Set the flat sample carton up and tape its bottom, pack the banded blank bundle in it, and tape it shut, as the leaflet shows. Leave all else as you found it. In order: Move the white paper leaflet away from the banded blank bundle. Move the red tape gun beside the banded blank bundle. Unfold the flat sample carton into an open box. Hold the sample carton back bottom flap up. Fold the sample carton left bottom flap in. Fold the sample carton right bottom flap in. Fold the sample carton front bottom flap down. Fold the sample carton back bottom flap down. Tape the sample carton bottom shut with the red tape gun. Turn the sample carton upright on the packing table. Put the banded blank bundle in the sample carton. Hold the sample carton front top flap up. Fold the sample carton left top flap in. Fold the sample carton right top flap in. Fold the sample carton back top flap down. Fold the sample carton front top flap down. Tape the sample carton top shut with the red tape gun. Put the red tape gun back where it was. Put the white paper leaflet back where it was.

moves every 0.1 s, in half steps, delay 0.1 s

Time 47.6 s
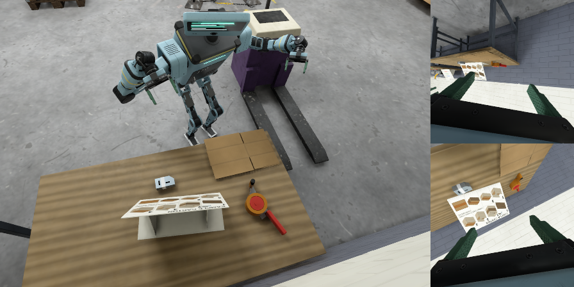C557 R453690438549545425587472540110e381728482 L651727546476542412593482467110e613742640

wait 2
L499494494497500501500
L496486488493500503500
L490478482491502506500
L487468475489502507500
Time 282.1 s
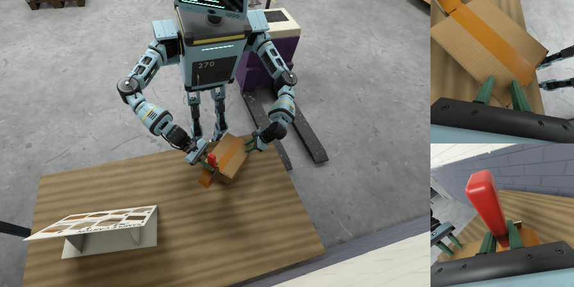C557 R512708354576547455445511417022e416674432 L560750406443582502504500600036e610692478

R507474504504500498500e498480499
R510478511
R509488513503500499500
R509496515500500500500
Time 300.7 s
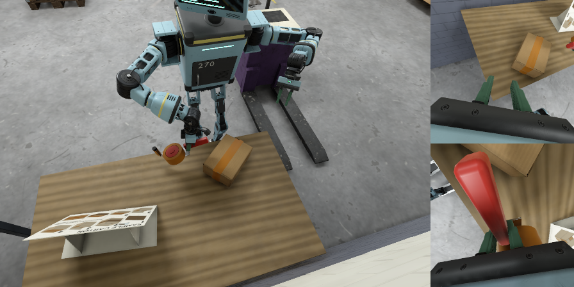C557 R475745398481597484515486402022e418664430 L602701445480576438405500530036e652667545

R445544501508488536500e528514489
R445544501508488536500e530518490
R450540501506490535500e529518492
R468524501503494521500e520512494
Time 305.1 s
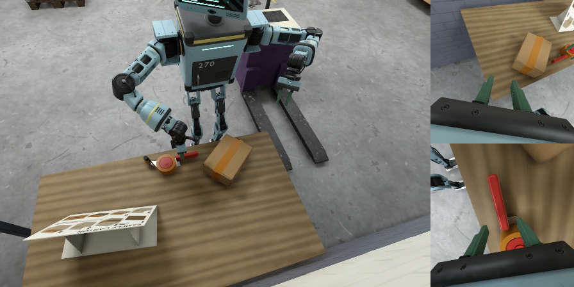C557 R467759400504600501527500404059e404672437 L602701445480576439405500531036e652667544

R497486498511500464500
R497484501511500464500
R496486500510502466500
R498490499505502477500
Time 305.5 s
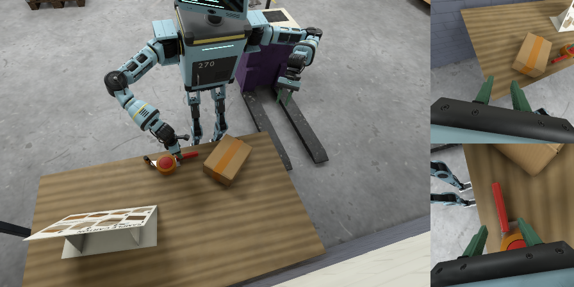C557 R466755400530595509527500404063e396675443 L602701445480576439405500531036e652667544

hold
hold
R500500500
R500508500502500501494
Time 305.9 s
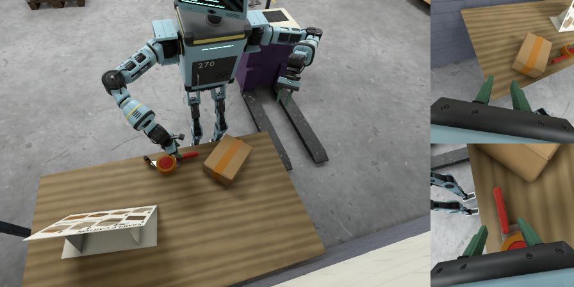C557 R466755399537593509526500403063e395675444 L602701445480576439405500530036e652667544

R503540502e513510491
R508574505500502500493e520524487
R513578506
R516562505
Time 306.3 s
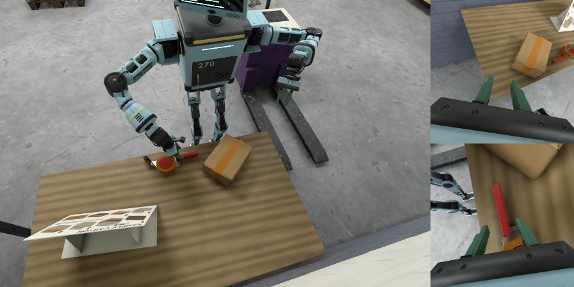C557 R467765400536593510525500403056e399680442 L602702445480576439405500531036e652667544

R516550505
R516542505
R510526504
hold
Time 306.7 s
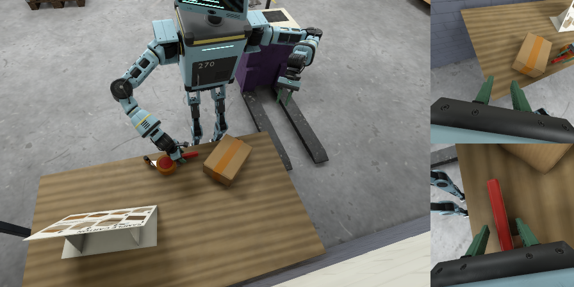C557 R471776401536593510525500403056e403685440 L602701445480576439405500530036e652667544

R500500500
R500500500 L500500500
R500500500500500500460
R500500500500500500460
R500500500500500500460
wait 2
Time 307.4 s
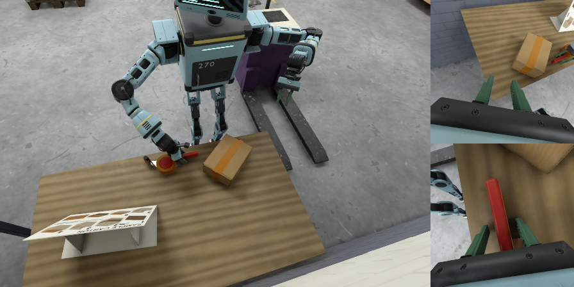C557 R471776401536593509525500403056e403685440 L602701445480576439405500530036e652667544

hold
R500500500500500500460
R500500500500500500471
hold
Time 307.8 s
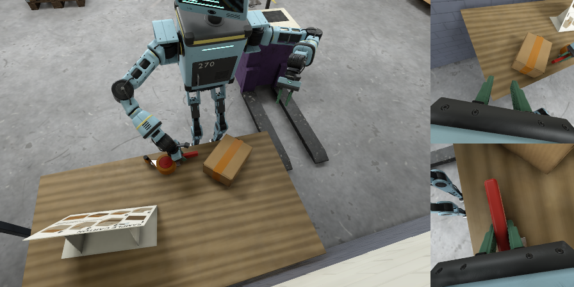C557 R471776401536593509525500403021e403685440 L602701445480576439405500531036e652667544

hold
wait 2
R500472500
R499444497500502500500
R496434488497508501500e481462504
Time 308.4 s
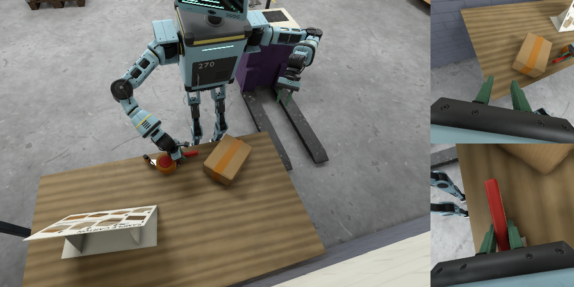C557 R471771401537592509524500403022e401682441 L602701445480576439405500531036e652667544

R493442484497516501500
R490454475497526498500
R486462465496532495500
R486468463496536495500
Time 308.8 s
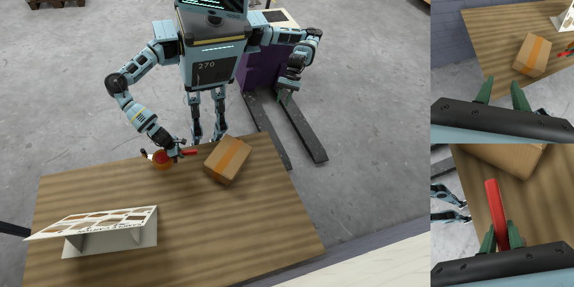C557 R469761396541591501507498400022e396677444 L602701445480576438405500531036e652667544

R486468463495538497500
R486466463494536498500
R483468463494536498500
R484468462495536497500
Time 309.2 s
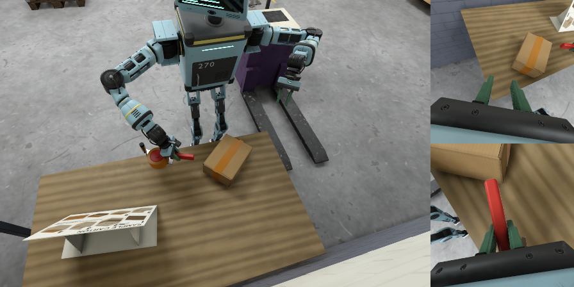C557 R465754388542590486479494402022e393675446 L602701445480576438405500531036e652667544

R481468462495538497500e491482506
R483468463495536497500e495482504
R483468463495536497500e494486506
R482470465497538498500e495490504
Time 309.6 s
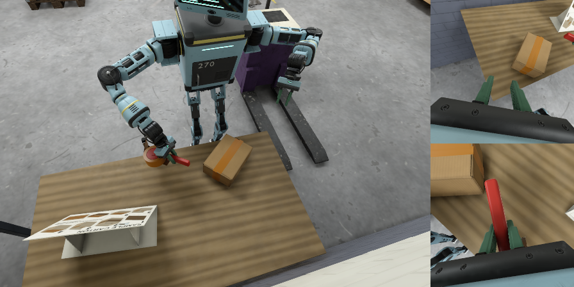C557 R462747380540587471452493413022e391672448 L602701445480576438405500530036e652667544

R482468465497538498500e496490502
R483466463495536497500e496490502
R480466464496536495500e497490501
R480468464498538496500
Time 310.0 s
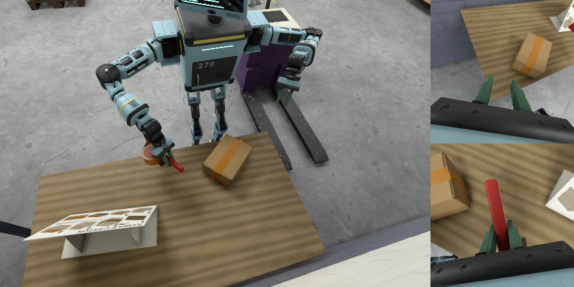C557 R458740372534584458430493429022e390670449 L602701445480576439405500531036e652667544

R480468464497538498500
R480466464495538497500
R481468467498538496500
R481468467498538496500
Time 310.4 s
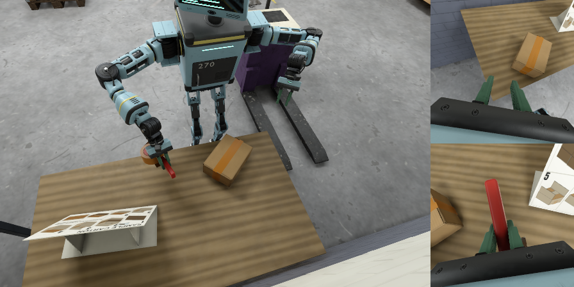C557 R453734364523581447412494453022e390669448 L602701445480576439405500530036e652668544

R481468467498536496500
R481468467496536495500
R479468466496538495500
R478468467498538496500
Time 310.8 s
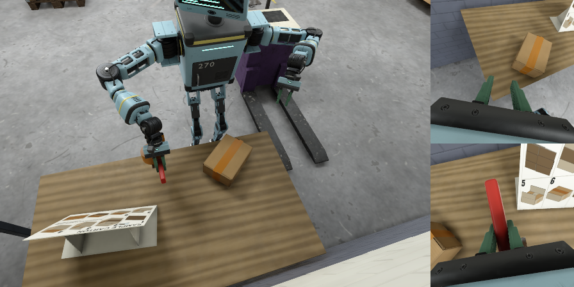C557 R449727357511579439402498479022e393668446 L602701445480576439405500530036e652668544

R480468468498536496500e520486484
R480466468498536496500
R482470472498534496500
R487482483498522499500
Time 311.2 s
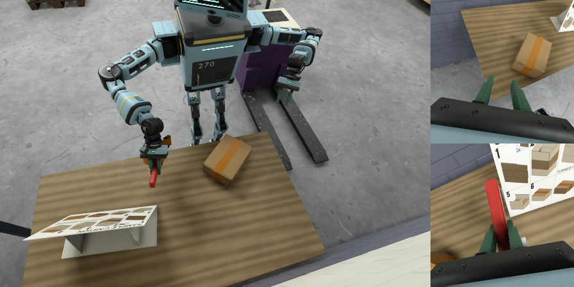C557 R444721350497577436400501506022e397666442 L602701445480576439405500530036e652667544

R496492495500508500500
hold
R501498503503500499500
hold
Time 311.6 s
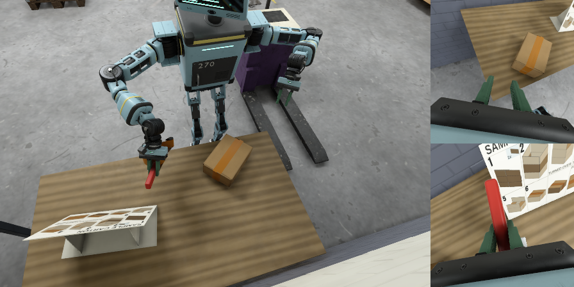C557 R444720349495576435400502510022e397666442 L602701445480576439405500531036e652667544

hold
B503499507
B508499518
R501498498504500500500 B515498531
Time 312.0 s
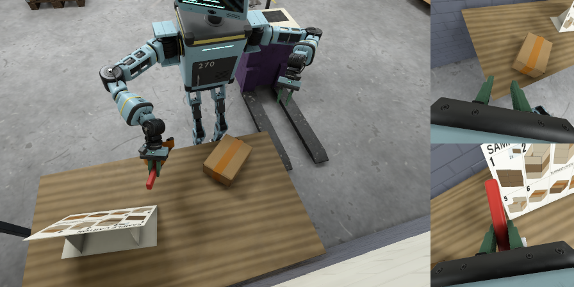C557 R448720347497576435400502507022e400666438 L604701446482576438404500528036e652667546

R502500497 B521497543
B525497554
B529497562
B532497568
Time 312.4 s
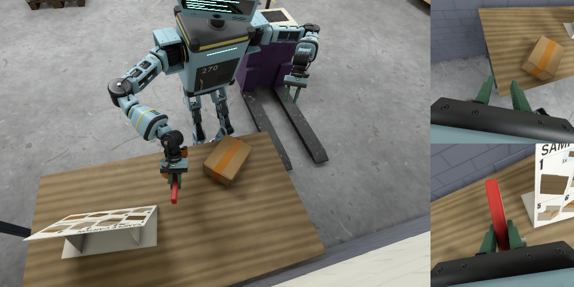C557 R480720329507577436400502492022e418666412 L619701452492576436401500513036e650667558

B534497573
B535497576
B535497576
B534497574
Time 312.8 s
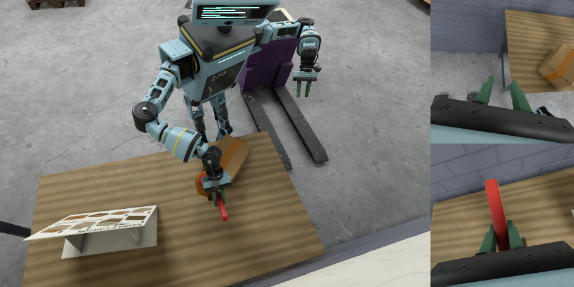C557 R531720314521577439405502470022e452666381 L638701464506576436400500491036e645667575

B532497570
B530497564
B525497554
B520497544
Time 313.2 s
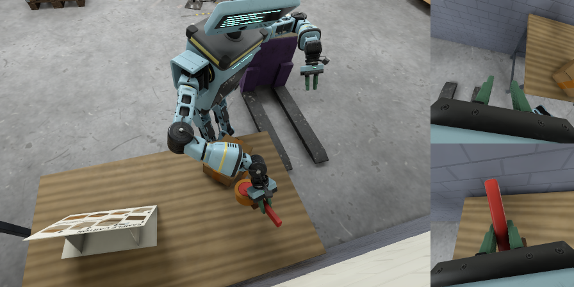C557 R576720310532577445412502452022e485666361 L653701478518576438404500472036e638667589

B515498532
B509499520
hold
hold
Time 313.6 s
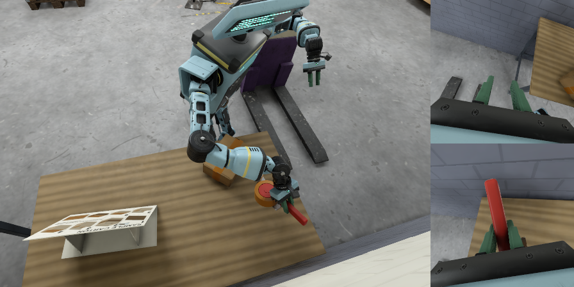C557 R592720311536577447416502446022e498666356 L657702484522576439406500465036e634667593

hold
hold
R502500501502500501500
hold
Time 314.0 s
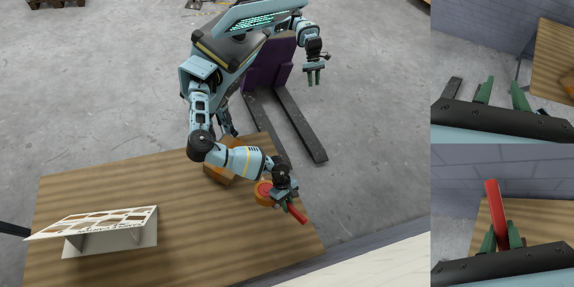C557 R591720311536577447416502446022e497666356 L656701484522576439406500465036e634667593

hold
hold
R496524500
R493550496
R492562497506500506500
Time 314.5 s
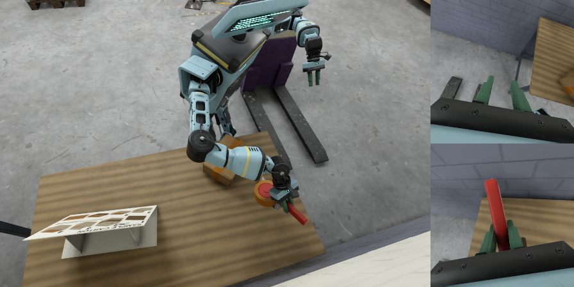C557 R591724311536577447416502446022e497668356 L656701484522576439406500465036e635667593

R494558501511500509500
R496572507519500514500
R493590507528502520500e545522504
R494600506529502521500e557528507
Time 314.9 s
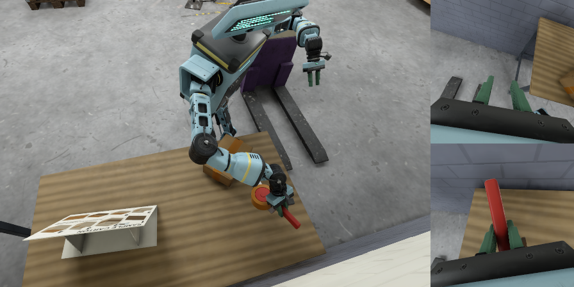C557 R590739311530584455415501447022e504673356 L656701484522576439406500465036e635667593

R494598506527500521500e559534511
R496560507518500513500e539524510
R497518505e514508504
R499496502e502498501
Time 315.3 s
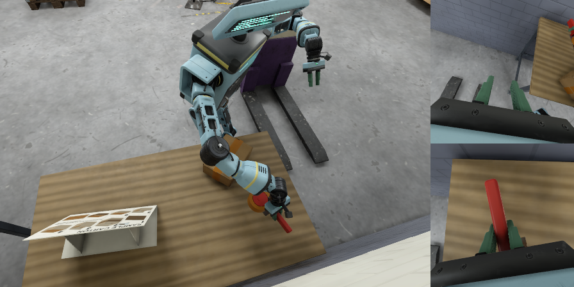C557 R589756312520593468415500448022e512678358 L657701484522576439406500465036e635667593

Re502500501
hold
R500504500
R499544502
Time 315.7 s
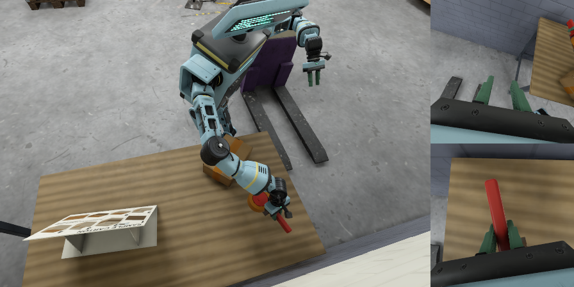C557 R589756312520593468415500448022e512678358 L657701484522576439406500465036e635667593

R499580502
R499580502
R499556502
R499538502
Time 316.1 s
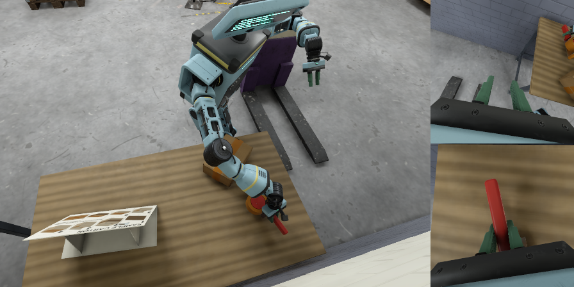C557 R589771311520593468415500448022e516687361 L657701484522576439406500465036e635667593

R498534503500500500510
R499518502500500500506e511504505
Re509496501
hold
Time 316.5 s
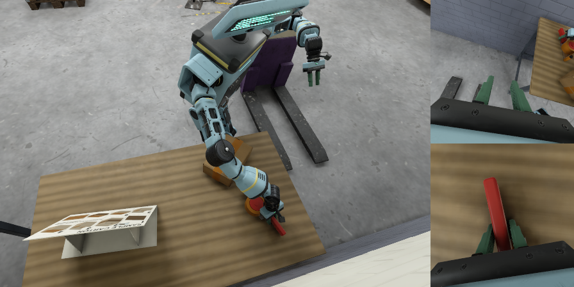C557 R589776312521592467415500447028e518688362 L656701484522576439406500465036e634667593

R497504501501500503528
hold
hold
hold
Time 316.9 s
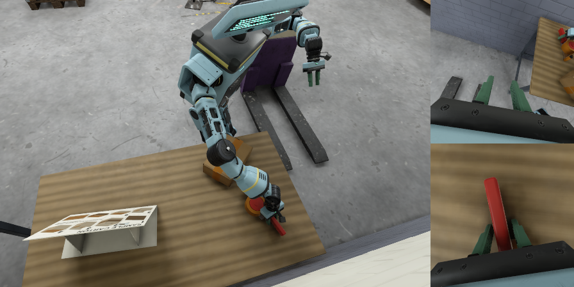C557 R589776312520593468415500447053e519689362 L657701484522576439406500465036e635667593

hold
hold
R494472510 L532500532501504513506
R488444519 L562502563503506525511
R487428525498498499500 L574498577501508532500
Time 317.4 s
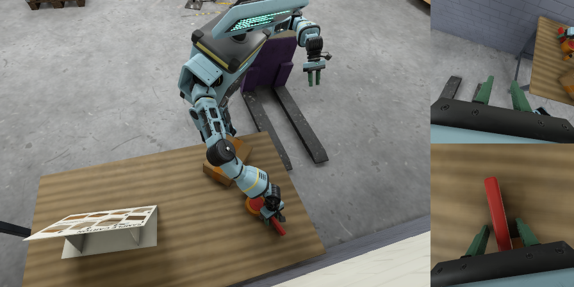C557 R588773313520593468415500447056e514685360 L661701489516578440406494467047e632667596

R487432532499494497500 L574500575501510532506
R491432544499484494500 L575498573502508530500
R494432558497472493500 L573500572502508530506
R496430566495468492500e440464490 L572498574502508530500
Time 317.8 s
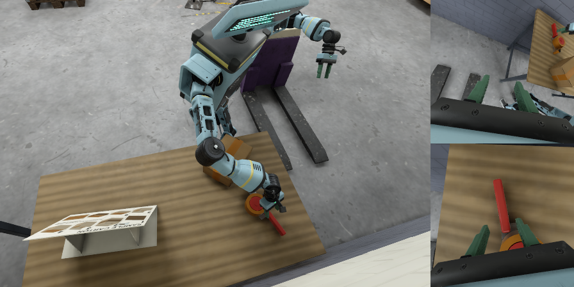C557 R586758321525591468420501440056e502677357 L677701505494580440408473472059e632668596

R498432567496468491500e444466495 L572498574502508530505
R498440560496470491500 L566498565503508525500
R499444551495474492500 L558498555502508523500
R496450552497474493500 L545500545504506519500
